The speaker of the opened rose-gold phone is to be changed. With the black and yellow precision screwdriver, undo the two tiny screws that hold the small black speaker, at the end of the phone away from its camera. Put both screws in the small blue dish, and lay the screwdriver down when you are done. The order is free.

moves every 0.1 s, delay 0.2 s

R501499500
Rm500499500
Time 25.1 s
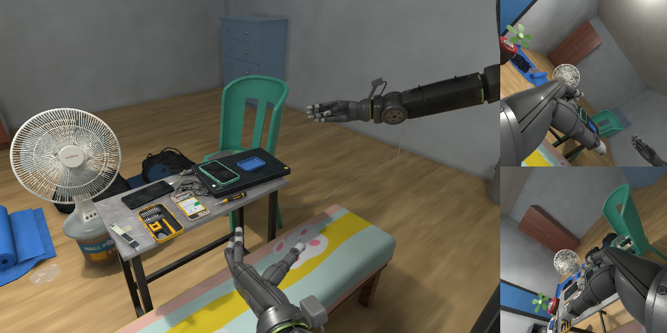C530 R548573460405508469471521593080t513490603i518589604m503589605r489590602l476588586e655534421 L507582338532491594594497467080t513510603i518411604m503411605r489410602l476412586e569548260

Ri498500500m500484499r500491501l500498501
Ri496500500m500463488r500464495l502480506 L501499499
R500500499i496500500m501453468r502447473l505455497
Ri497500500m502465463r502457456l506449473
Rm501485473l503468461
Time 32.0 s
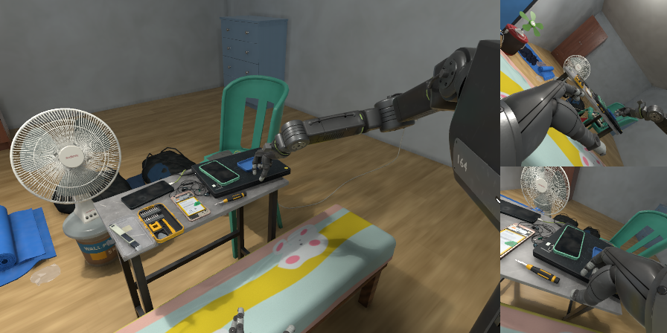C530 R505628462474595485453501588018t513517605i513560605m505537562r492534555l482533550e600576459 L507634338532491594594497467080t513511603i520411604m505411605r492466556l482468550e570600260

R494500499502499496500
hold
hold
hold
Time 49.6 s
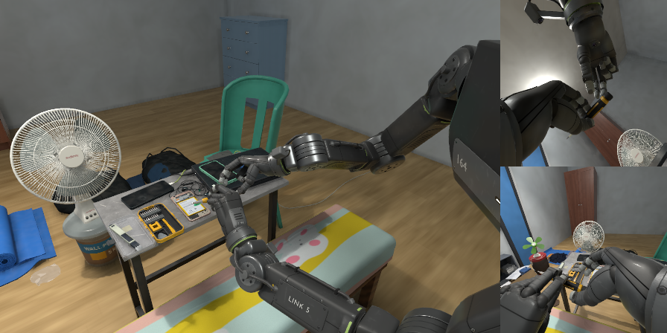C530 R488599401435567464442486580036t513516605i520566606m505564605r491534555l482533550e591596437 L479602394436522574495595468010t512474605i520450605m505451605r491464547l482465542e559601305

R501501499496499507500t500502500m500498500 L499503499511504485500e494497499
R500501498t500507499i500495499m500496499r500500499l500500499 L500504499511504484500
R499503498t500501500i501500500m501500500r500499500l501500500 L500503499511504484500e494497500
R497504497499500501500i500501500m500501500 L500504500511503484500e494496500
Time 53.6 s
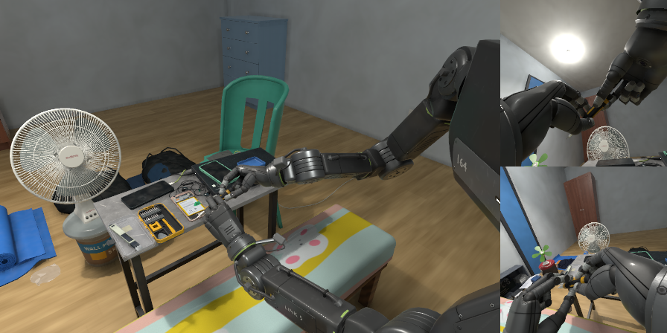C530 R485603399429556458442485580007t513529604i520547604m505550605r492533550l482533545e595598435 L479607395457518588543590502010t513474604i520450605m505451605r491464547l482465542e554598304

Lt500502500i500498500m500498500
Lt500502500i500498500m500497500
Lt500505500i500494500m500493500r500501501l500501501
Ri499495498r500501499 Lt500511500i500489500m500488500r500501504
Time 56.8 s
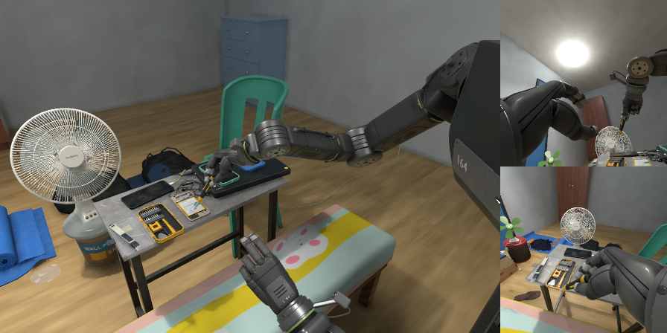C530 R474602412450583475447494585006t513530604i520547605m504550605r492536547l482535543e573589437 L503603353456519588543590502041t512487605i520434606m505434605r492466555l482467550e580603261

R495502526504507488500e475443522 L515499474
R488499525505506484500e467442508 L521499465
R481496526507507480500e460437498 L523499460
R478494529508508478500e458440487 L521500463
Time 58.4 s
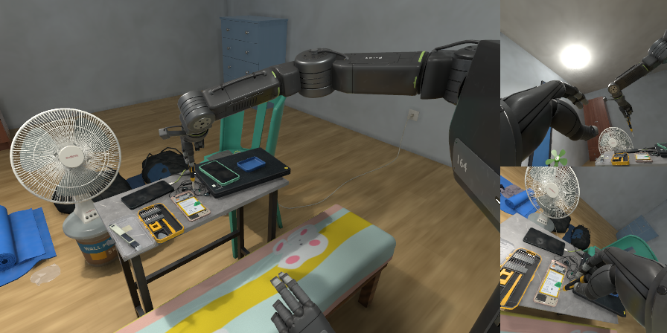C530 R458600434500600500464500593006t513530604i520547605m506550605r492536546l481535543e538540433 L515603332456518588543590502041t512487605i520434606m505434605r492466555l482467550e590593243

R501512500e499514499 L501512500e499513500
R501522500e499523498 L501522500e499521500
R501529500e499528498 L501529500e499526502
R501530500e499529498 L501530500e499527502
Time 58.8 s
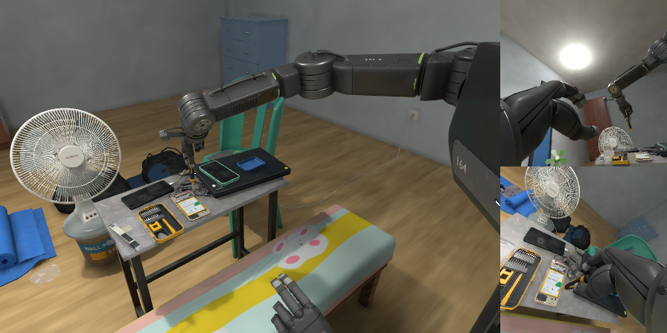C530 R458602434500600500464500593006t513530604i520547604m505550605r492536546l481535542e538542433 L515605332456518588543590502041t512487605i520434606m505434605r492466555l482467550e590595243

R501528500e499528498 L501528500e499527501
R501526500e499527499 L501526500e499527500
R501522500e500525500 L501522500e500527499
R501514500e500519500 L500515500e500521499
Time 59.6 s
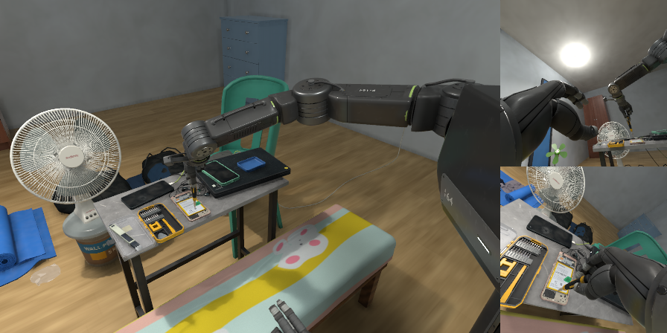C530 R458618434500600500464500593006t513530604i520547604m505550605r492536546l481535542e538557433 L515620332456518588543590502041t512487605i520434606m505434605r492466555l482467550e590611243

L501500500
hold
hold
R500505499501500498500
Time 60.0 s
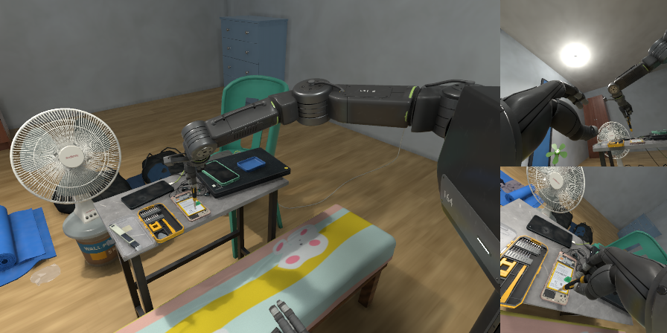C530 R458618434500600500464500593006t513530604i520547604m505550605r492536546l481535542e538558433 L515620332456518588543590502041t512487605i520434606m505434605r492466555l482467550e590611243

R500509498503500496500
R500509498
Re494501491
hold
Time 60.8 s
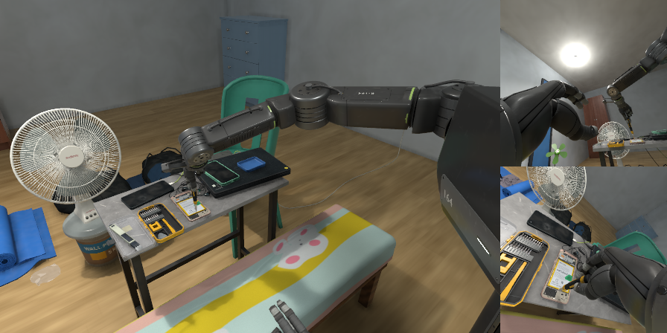C530 R457621434504600502464499593006t513530604i520547604m505550605r492536546l481535542e536558430 L515620332456518588543590502041t512487605i520434606m505434605r492466555l482467550e590611243

hold
R501499500t501513495i499497499
hold
hold
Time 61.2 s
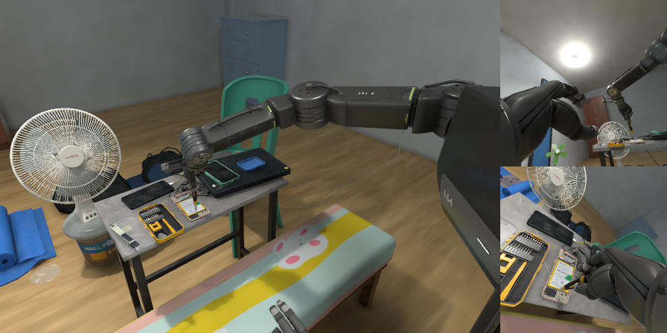C530 R457621434504600502464499593006t513530604i520547604m505550605r492536546l481535542e536558430 L515620332456518588543590502041t512487605i520434606m505434605r492466555l482467550e590611243

R501500500
R501503500
R501504500e498498496
R501504500e496497495
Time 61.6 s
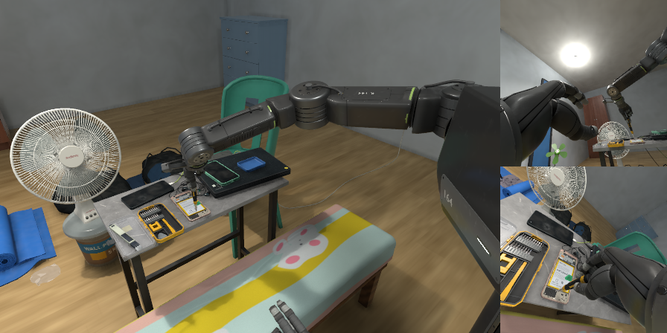C530 R457621434504600502464499593006t513530604i520548605m505550605r492536546l481535542e536558430 L515620332456518588543590502041t512487605i520434606m505434605r492466555l482467550e590611243

R500502500e497495495
R501501500
R501501500
R501502500
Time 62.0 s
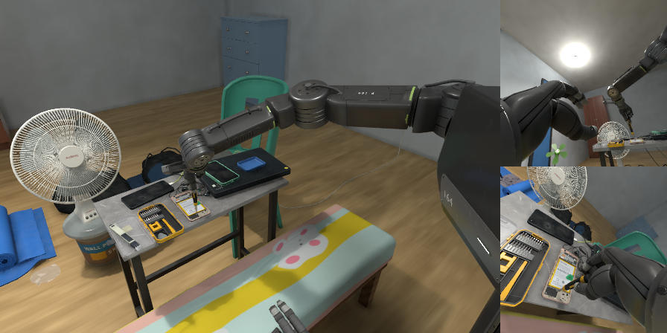C530 R457622434504600502464499593006t513530604i520548605m505550605r492536546l481535542e536557429 L515621332456518588543590502041t512487605i520434606m505434605r492466555l482467550e590611243

R501502500e497498496
R501499500t501515494i499494498m499489494e500501499
hold
hold
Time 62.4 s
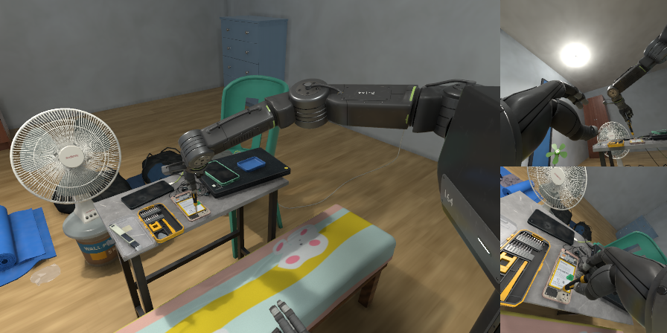C530 R457622434504600502464499593006t513530604i520548605m505550605r492536546l481535542e536557428 L515620332456518588543590502041t512487605i520434606m505434605r492466555l482467550e590611243

hold
hold
hold
Rt500512496i499496499m500491495
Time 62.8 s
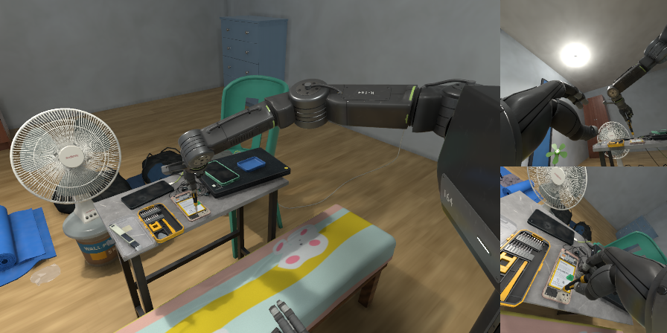C530 R457622434504600502464499593006t513530604i520548605m504550605r492536546l481535542e536557429 L515621332456518588543590502041t512487605i520434606m505434605r492466555l482467550e590611243

hold
hold
R501498500
R501496500
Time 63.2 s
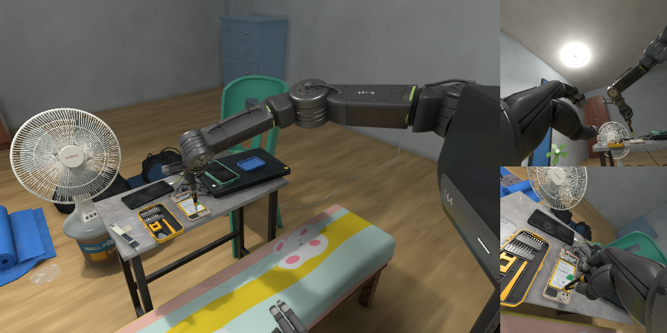C530 R457622434504600502464499593006t513530604i520548605m504550605r492536546l481535542e536557429 L515620332456518588543590502041t512487605i520434606m505434605r492466555l482467550e590611243

R500496501e498495497
Re497494496
hold
hold
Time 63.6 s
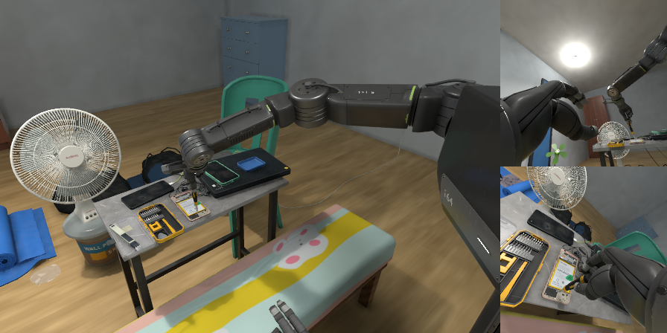C530 R457622434504600502464499593006t513530604i520548605m504550604r492536546l481535542e536556429 L515620332456518588543590502041t512487605i520434606m505434605r492466555l482467550e590611243

hold
hold
hold
hold
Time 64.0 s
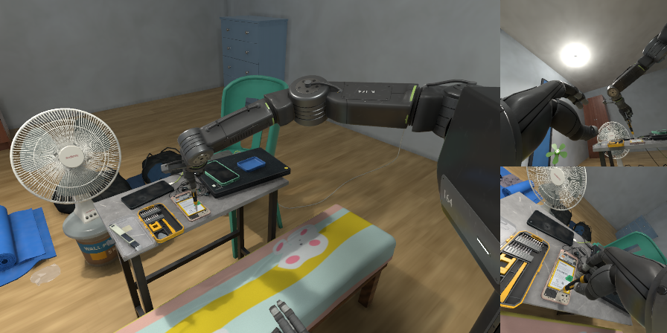C530 R457621434504600502464499593006t513530604i520548605m504550604r492536546l481535542e535555428 L515620332456518588543590502041t512487605i520434606m505434605r492466555l482467550e590611243

hold
R499500500
R498500499
hold
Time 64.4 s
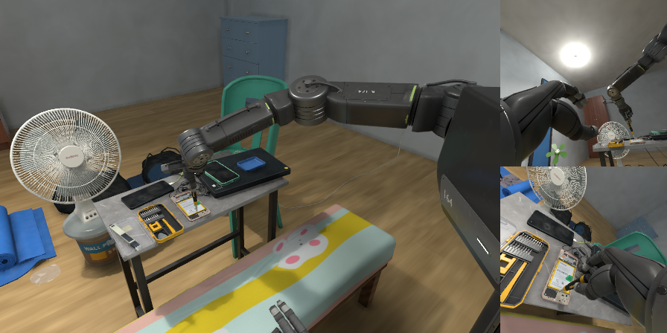C530 R457621434504600502464499593006t513530604i520548605m504550604r492536546l481535542e535555428 L515621332456518588543590502041t512487605i520434606m505434605r492466555l482467550e590611243

hold
hold
hold
hold
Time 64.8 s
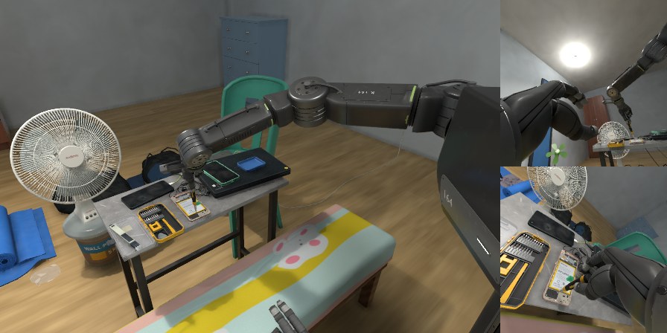C530 R456622434504600502464499593006t513530604i520548605m504550604r492536546l481535542e535556427 L515621332456518588543590502041t512487605i520434606m505434605r492466555l482467550e590611243

hold
hold
R501500500
hold
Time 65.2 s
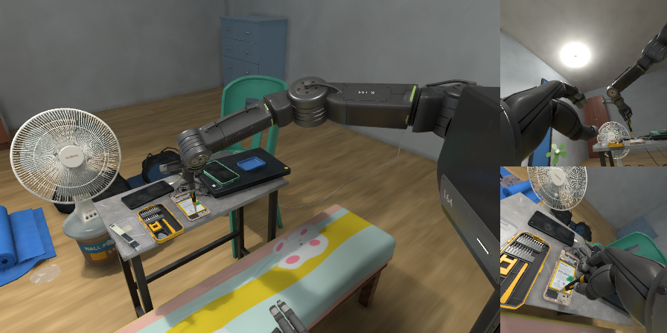C530 R456622434504600502464499593006t513530604i520548605m504550604r492536546l481535542e535556427 L515621332456518588543590502041t512487605i520434606m505434605r492466555l482467550e590611243

R502501500t499512496i499495498m501491496
R502502500
R502502501
R501502500
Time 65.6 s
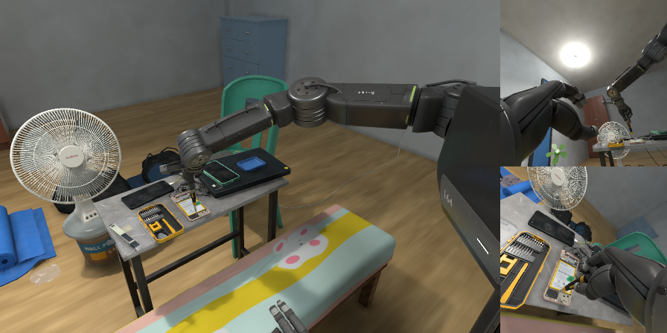C530 R456622434504600502464499593006t513530604i520548605m505550605r492536546l481535542e535556427 L515621332456518588543590502041t512487605i520434606m505434605r492466555l482467550e590611243

Rt500514495m499491496
Rt500516494i498495498m499490495
Rt501518493i498494498m499489495
Rt502519492m499489494
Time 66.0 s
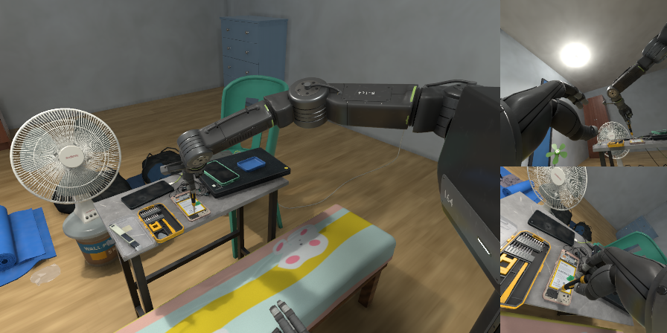C530 R456622434504600502464499593006t512529604i520547605m506550605r492536546l481535542e535556427 L515620332456518588543590502041t512487605i520434606m505434605r492466555l482467550e590611243

hold
Rm499488494
hold
hold
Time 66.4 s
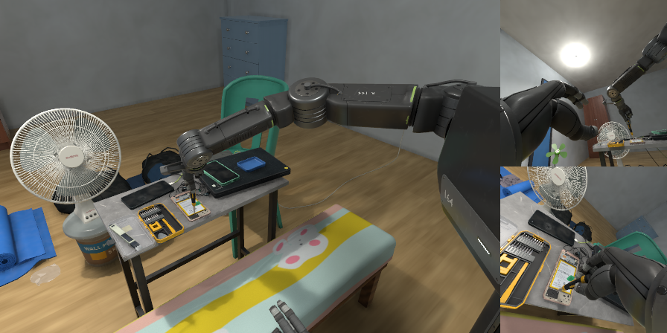C530 R456622434504600502464499593006t512530604i520547605m505550605r492536546l481535542e535556427 L515620332456518588543590502041t512487605i520434606m505434605r492466555l482467550e590611243

hold
Rt502517493i499492497
hold
hold
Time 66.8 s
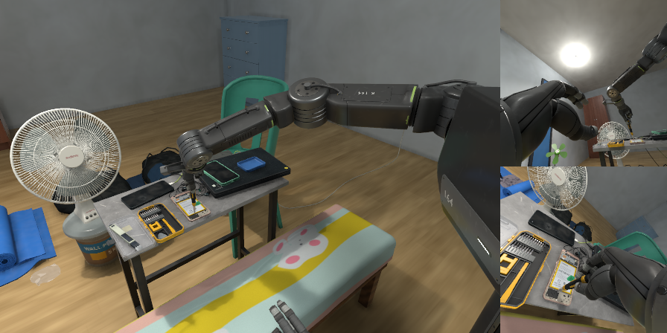C530 R456622434504600502464499593005t512531603i520547605m504550605r492536546l481535542e535556427 L515620332456518588543590502041t512487605i520434606m505434605r492466555l482467550e590611243

R501498501
R501495501e499496499
R503495501e500493501
R504495501t501511496i498495498m501491496e500490501
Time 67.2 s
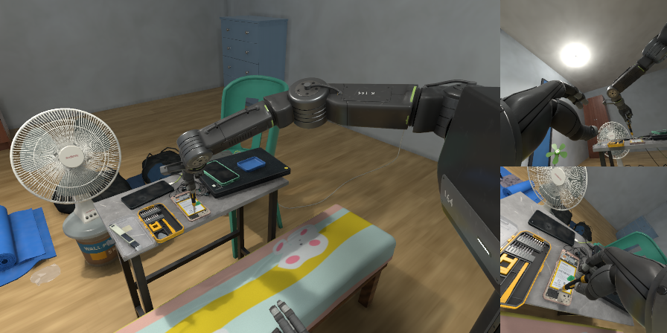C530 R456622434504600502464499593005t512531604i520547605m504550605r492536546l481535542e535556427 L515620332456518588543590502041t512487605i520434606m505434605r492466555l482467550e590611243

Re501494501
Rt501512496
Ri499496498
hold
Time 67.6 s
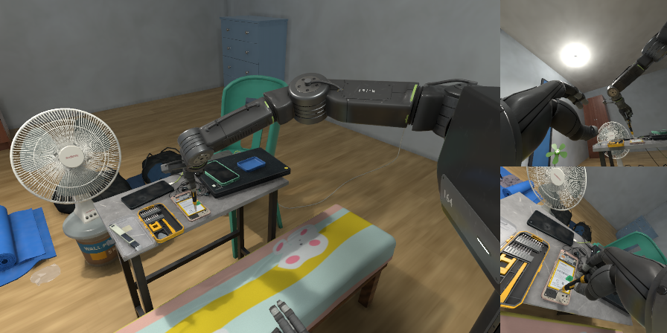C530 R457621434504600502464499593006t512530604i520547605m505550605r492536546l481535542e535554428 L515621332456518588543590502041t512487605i520434606m505434605r492466555l482467550e590611243

hold
hold
hold
hold
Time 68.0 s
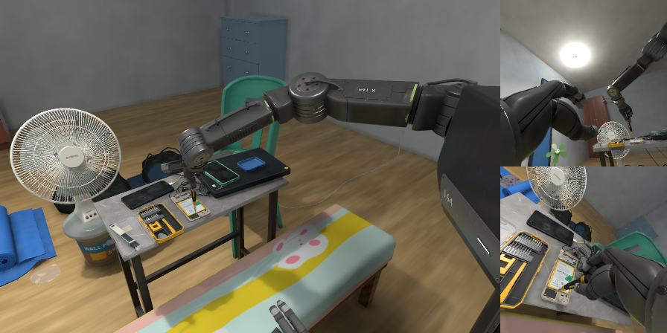C530 R457621434504600502464499593006t512529604i520547604m506550605r492536546l481535542e535553428 L515621332456518588543590502041t512487605i520434606m505434605r492466555l482467550e590611243

R503500500
R504501500
R504501501
hold
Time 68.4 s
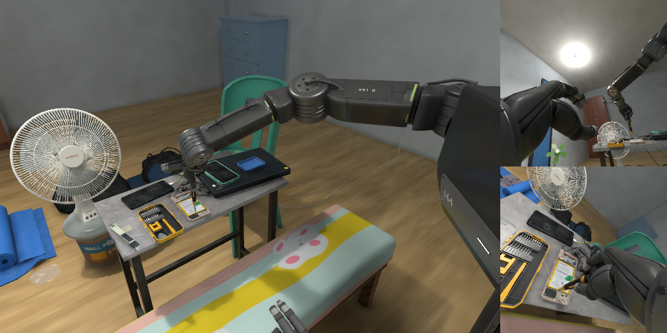C530 R457621434504600502464499593006t512529604i520547604m506550605r492536546l481535542e535553428 L515620332456518588543590502041t512487605i520434606m505434605r492466555l482467550e590611243

hold
hold
Rt502513496i499496499
hold
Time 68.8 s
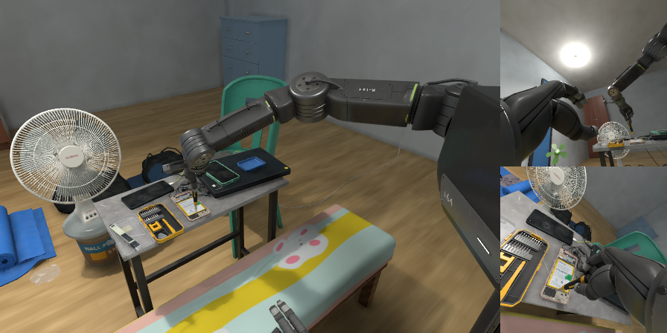C530 R458622434504600502464499593006t512529604i520547604m506550605r492536546l481535542e536553429 L515620332456518588543590502041t512487605i520434606m505434605r492466555l482467550e590611243

hold
R500499500
R500500500
R500501500
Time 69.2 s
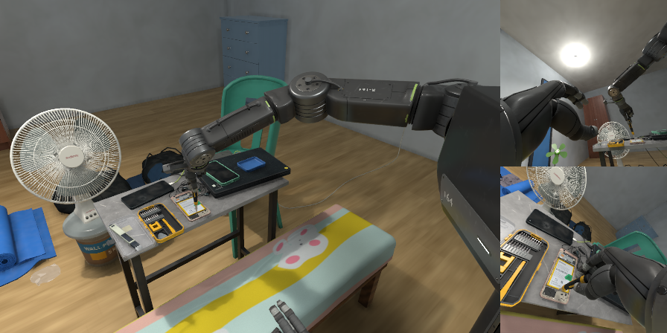C530 R458622434504600502464499593006t513530604i520548605m506550605r492536546l481535542e536553429 L515620332456518588543590502041t512487605i520434606m505434605r492466555l482467550e590611243

hold
R501502500
R501502500
Rt502514495i498495498m499490495
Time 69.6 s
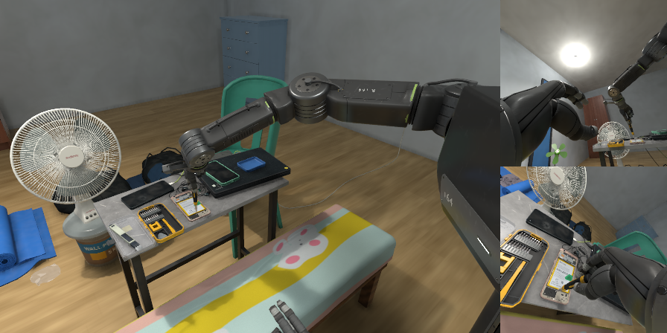C530 R458622434504600502464499593006t513530604i520548605m506550605r492536546l481535542e535554428 L515620332456518588543590502041t512487605i520434606m505434605r492466555l482467550e590611243

Rt502516494i498494498m499489495
R501502500t502518493i498493497m499489494
Rt502519492i499492497m500488494
hold
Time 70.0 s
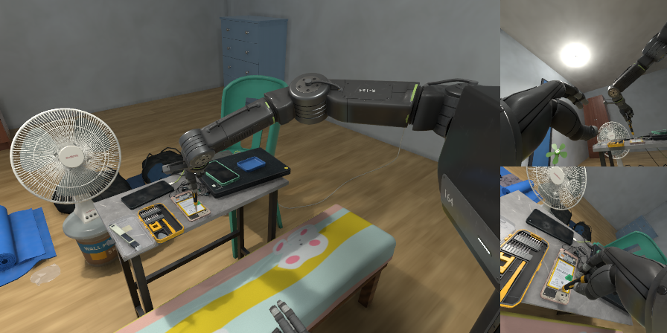C530 R458622434504600502464499593006t513530604i519548605m505550605r492536546l481535542e535554428 L515620332456518588543590502041t512487605i520434606m505434605r492466555l482467550e590611243

hold
hold
hold
hold
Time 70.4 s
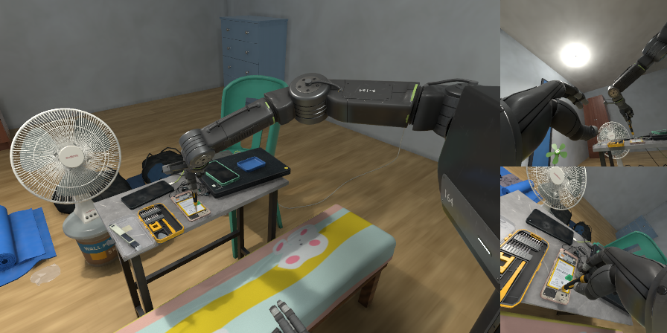C530 R458622435504600503464499593006t513530604i520547605m506550605r492536546l481535542e535554428 L515620332456518588543590502041t512487605i520434606m505434605r492466555l482467550e590611243

R500501500500486500500
R500501499500471500500
R501501500500461500500
R502501499499457500500e520490533
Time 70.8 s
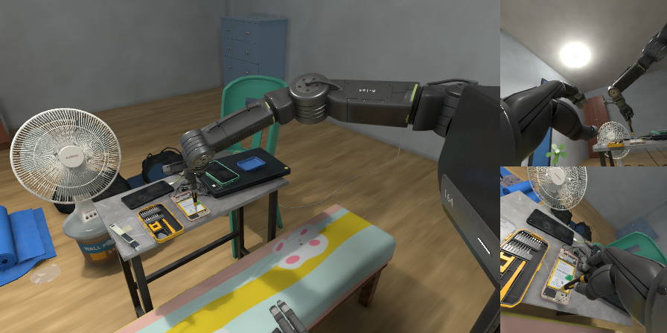C530 R457622434504600503461499592006t513530604i520547605m506550605r492536546l481535542e536554429 L515621332456518588543590502041t512487605i520434606m505434605r492466555l482467550e590611243

R501501499499456500500
R501501499499455500500
R501501499499455500500
R501501499499455500500
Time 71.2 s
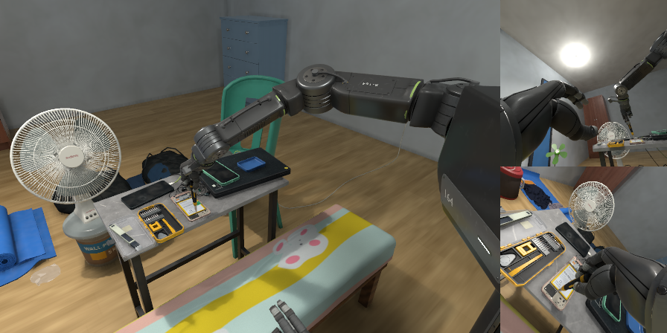C530 R457622434503600504424499565006t514530604i520548605m506550605r492536546l481535542e542551439 L515620332456518588543590502041t512487605i520434606m505434605r492466555l482467550e590611243

R502501499499455500500e514503516
R502501500499455501500
R501501500500455501500
R501501500500455501500
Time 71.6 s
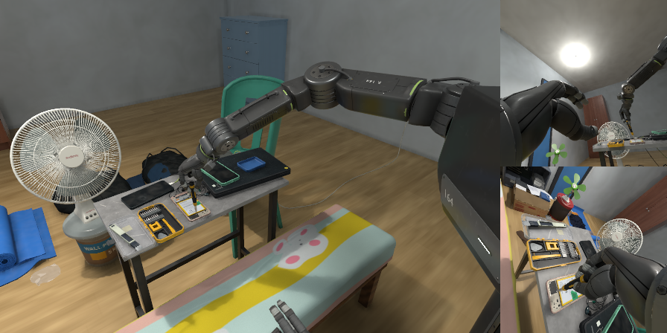C530 R457622434501600505403500525006t514530604i520548605m506550605r492536546l481535542e547551447 L515620332456518588543590502041t512487605i520434606m505434605r492466555l482467550e590611243

R501501501500455501500
R501501501499455501500
R501501500499455501500
R502500499498457501500
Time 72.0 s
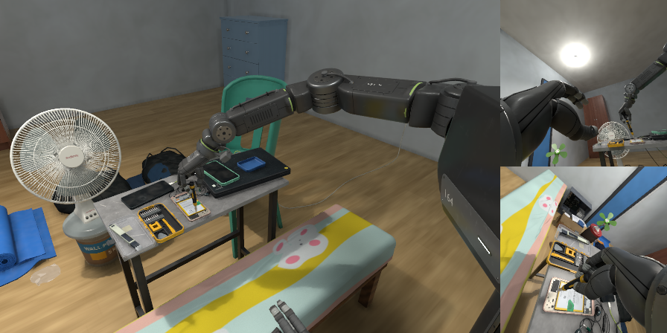C530 R457622434499600505404501474006t514530604i520548605m506550605r492536546l481535542e550556449 L515620332456518588543590502041t512487605i520434606m505434605r492466555l482467550e590611243

R502498498498469501500
R502495498499486501500
R502494499500513500500
R502495500501535500500t500515495i498494498m498489495e519480527
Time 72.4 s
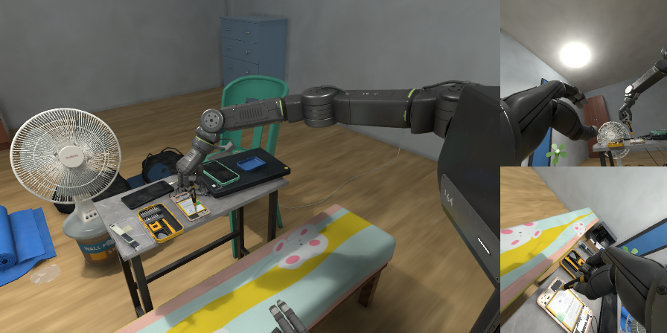C530 R457622434497600504428500431006t514530604i520548605m506550605r492536546l481535542e545564442 L515620332456518588543590502041t512487605i520434606m505434605r492466555l482467550e590611243

R502497499501548501500t500513495i498495498m498490495
R503499498500551502500t501516494i498493497m498489494
R503500497499551503500t501518493i498492497m499489494
R502499498499551503500e497479498 Le499501500
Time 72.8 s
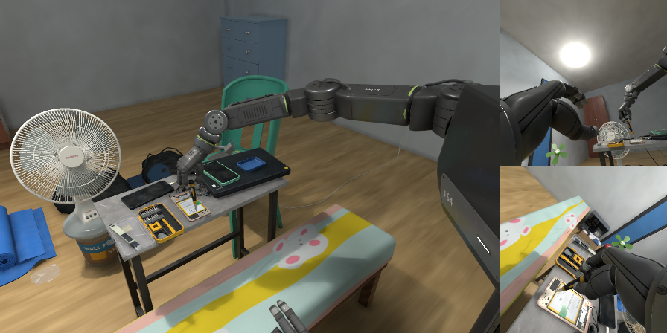C530 R457621434498600506414501450006t513530604i520548605m505549605r492536546l481535542e549559447 L515620332456518588543590502041t512487605i520434606m505434605r492466555l482467550e590610243

R501498498499552503500
R500497499500556503500i499491497
R499497500501558503500
R499497500502560503500e472503467
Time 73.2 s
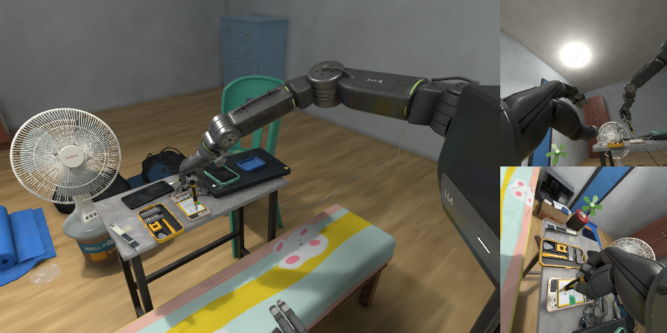C530 R458621434500600506400499506005t514530604i519549605m504549604r492536546l481535542e549551448 L515621332456518588543590502041t512487605i520434606m505434605r492466555l482467550e590611243

R500498499502560502500e468503458
R500499499502560502500
R501499499501551501500t499518493
R502500498501534500500
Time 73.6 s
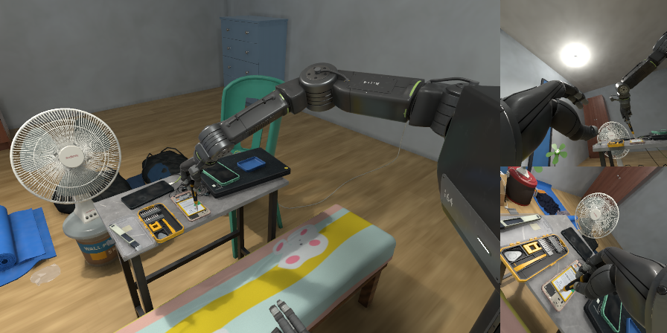C530 R458621434501600506426497567005t514530604i520548605m504548604r492536546l481535542e542551440 L515620332456518588543590502041t512487605i520434606m505434605r492466555l482467550e590611243

hold
Rt499515494i498492497m501491496
Rt499512496i499494498m501493497
hold
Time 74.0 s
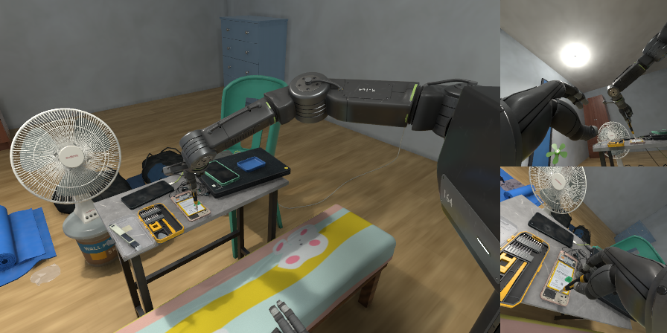C530 R457621434503600506462495592005t513531604i520548605m504548604r492536546l481535542e535554428 L515621332456518588543590502041t512487605i520434606m505434605r492466555l482467550e590611243

Rt498512496
hold
hold
hold
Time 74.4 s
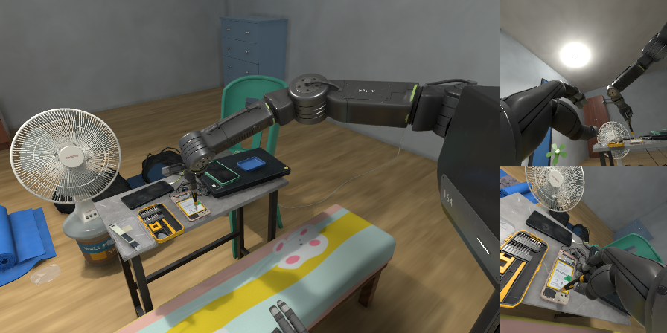C530 R458621433503600506464495593006t513530604i520548605m505549605r492536546l481535542e535554428 L515621332456518588543590502041t512487605i520434606m505434605r492466555l482467550e590611243

hold
Rt501513495i498496498
R501499501
hold
